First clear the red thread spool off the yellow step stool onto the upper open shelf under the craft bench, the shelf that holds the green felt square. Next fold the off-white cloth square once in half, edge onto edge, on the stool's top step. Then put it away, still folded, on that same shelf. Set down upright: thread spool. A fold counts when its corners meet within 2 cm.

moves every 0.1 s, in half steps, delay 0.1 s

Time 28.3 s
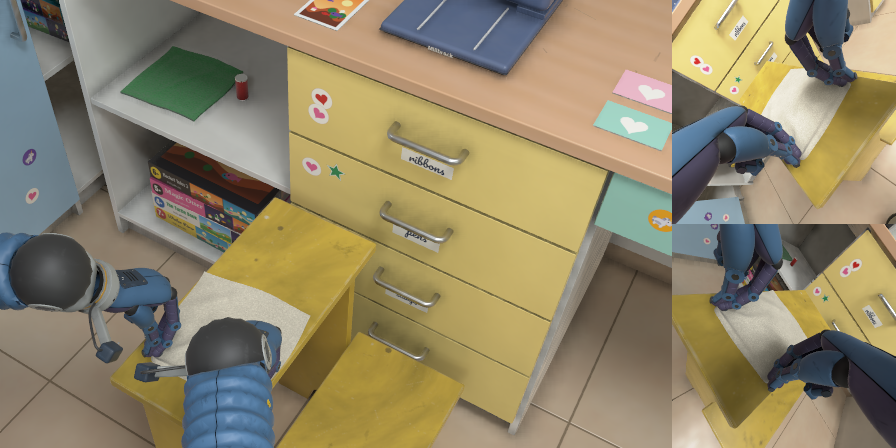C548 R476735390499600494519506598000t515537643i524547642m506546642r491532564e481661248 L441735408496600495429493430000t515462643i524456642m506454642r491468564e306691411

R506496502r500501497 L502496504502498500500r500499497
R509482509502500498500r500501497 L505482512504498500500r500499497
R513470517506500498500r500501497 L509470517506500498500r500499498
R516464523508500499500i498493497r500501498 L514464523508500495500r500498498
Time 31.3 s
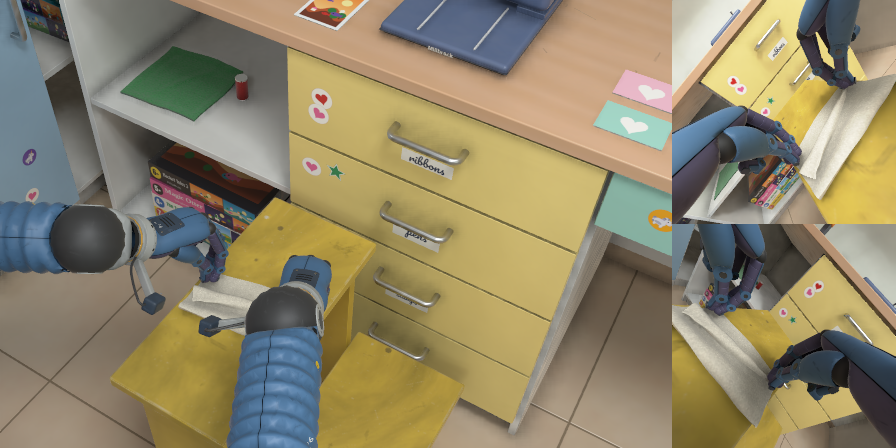C548 R492733420505597523518476595000t515540643i523546642m506546643r490536558e479664265 L457733438516597517432524431000t515461643i525453643m505454643r491468569e310689422

Lt500500499i499502499r500500501
hold
Lm501500500
Lt500502500
Lt500503500i499501499
hold
Lt500500499i499502499
Lm500501499
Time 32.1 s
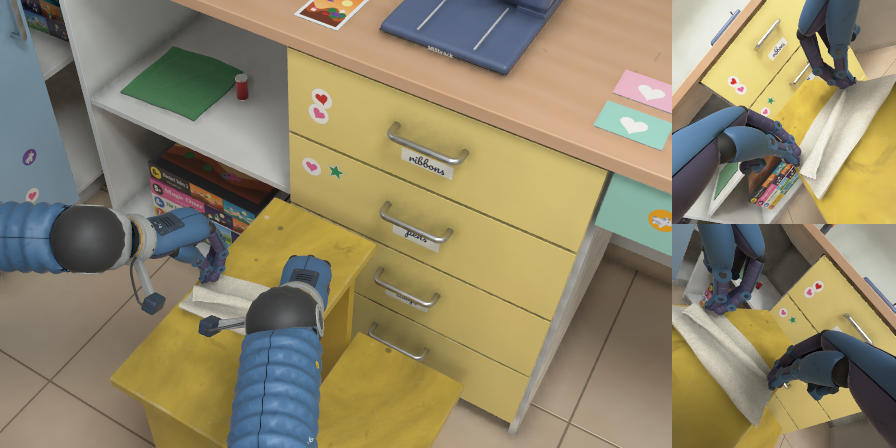C548 R492733420505597523518476595000t515540643i523546642m506546643r490536558e479664265 L457733438516597517432524431000t516460643i525452643m506454643r491468570e310689422

Lr500500499
Lt500502500m500501500
Li500502499
Lr500500501
hold
Lt500500499r500500501
Lr500500499
Lt500501499r500500499
Li499502500
Lt499503500m499500500r500500501
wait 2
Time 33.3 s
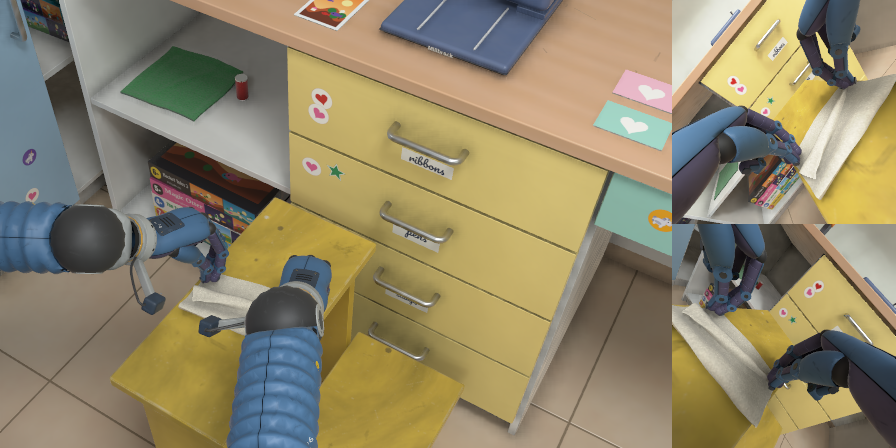C548 R492733420505597523518476595000t515540643i523546642m506546643r490536558e479664265 L457733438516597517432524431000t516460643i525452644m506454643r491468569e310689422

Lt500500499i499502499m500501499
Lm501501499
Lr500500499
Lt500502500
hold
Lr500500501
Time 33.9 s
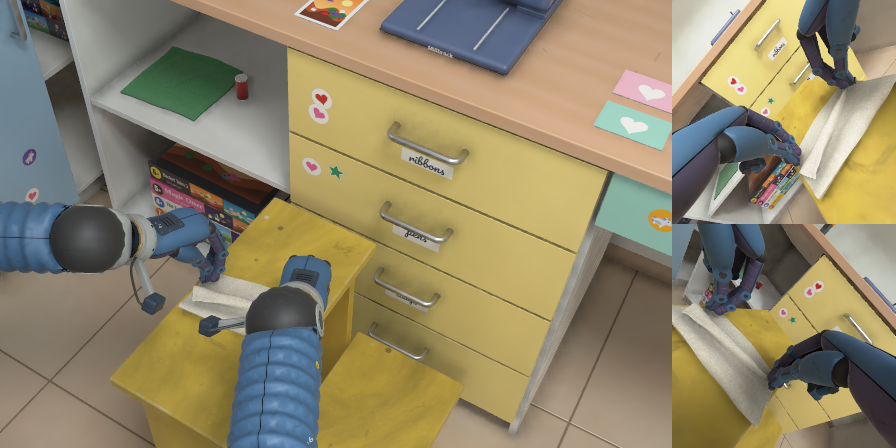C548 R492733420505597523518476595000t515540643i523546642m506546643r490536558e479664265 L457733438516597517432524431000t516461643i525453643m506454643r491468569e310689422

Lt500500499
Lt500499499r500500499
Lt500500499r500500499
Lt500502499
hold
Li500502499r500500501
hold
hold
Lm500501500
hold
hold
Li499501499
hold
hold
hold
hold
hold
hold
Li499502499
hold
Lm500501499
hold
hold
hold
Li499503499
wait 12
Li500502499
Lt499503499
hold
Li499502500
hold
hold
hold
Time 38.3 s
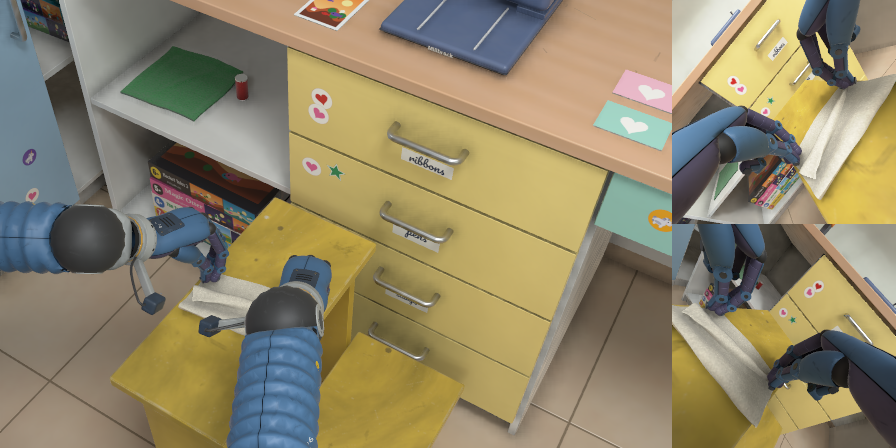C548 R492733420505597523518476595000t515540643i523546642m506546643r490536558e479664265 L457733438516597517432524431000t516460643i525452643m506453643r491468570e310689422

hold
hold
hold
hold
hold
hold
hold
Li499502499
hold
hold
hold
hold
hold
hold
hold
hold
hold
hold
hold
hold
hold
hold
hold
hold
hold
Li499502499
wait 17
L502482498
L502468494500498500500t499505500i499500500m500499500
L501472488492490499500t499510500i500496500m500495500
L499486484482480499500t499514500i501492499m500491499
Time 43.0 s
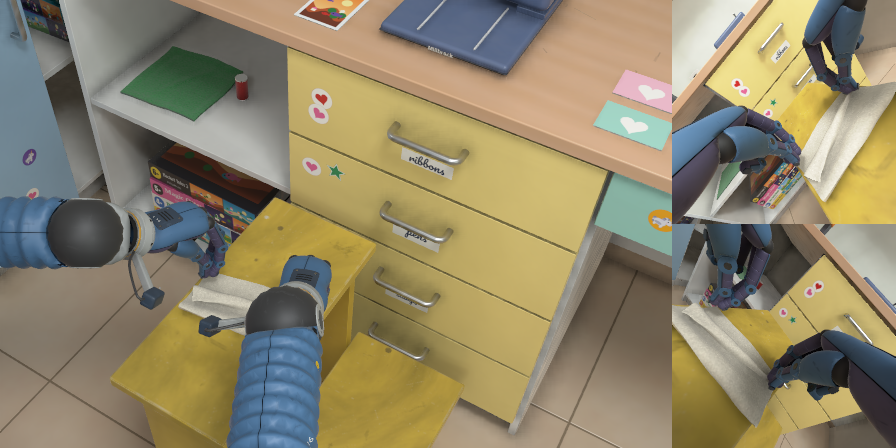C548 R492733420505597523518476595000t515540643i523546642m506546643r490536558e479664265 L457730437516597517432524430000t516461643i525452643m506453643r491468570e310689422

L499494480476476500500i500492499m500492500e511518459
L499498478476474500500e511516457
L499500478476474500500t500506500i499499500e511516453
L497502478476476500500i499500500
